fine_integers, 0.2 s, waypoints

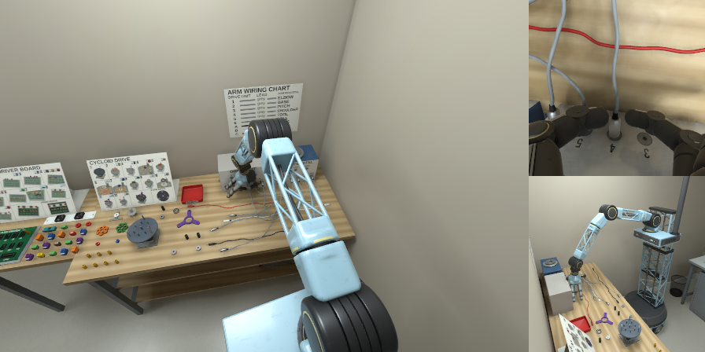R 899 -13 55, 13 -11 -99, 11 99 -10, 19, tips 0 -22 158, 30 124 158, 0 20 160, -30 125 157. Base. Camera 17 178 1075, 67 -22 -71, -31 -95 0
89935,-1296,5521,1614,29983,-1602,1924,0,-2232,15765,3035,12357,15760,0,2022,16026,-3034,12504,15669,0,0,0

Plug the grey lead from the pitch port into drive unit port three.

87997,-959,8283,1675,29984,-1663,1766,0,-2144,15775,3034,12502,15746,0,1977,16044,-3034,12502,15664,11,-1,4
